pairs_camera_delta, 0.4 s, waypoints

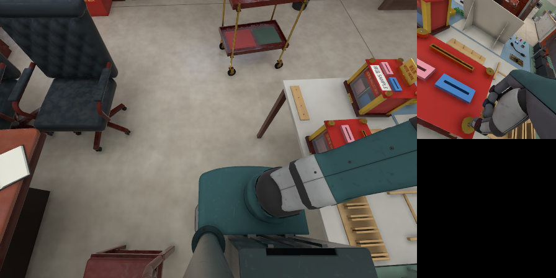R 595 117 690, -17 24 96, 98 14 14, 0, tips 15 25 125, 19 30 93, 6 40 64. Base. Head 0 66. Camera 1716, 0 -41 -91

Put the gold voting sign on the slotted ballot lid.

position x=+31 y=+14 z=-7 rotation rx=+7.6 ry=+0.4 rz=+28.6 thumb thumb_x=+0 thumb_y=+1 thumb_z=+0 index index_x=+0 index_y=+0 index_z=-9 middle middle_x=+0 middle_y=+0 middle_z=+0
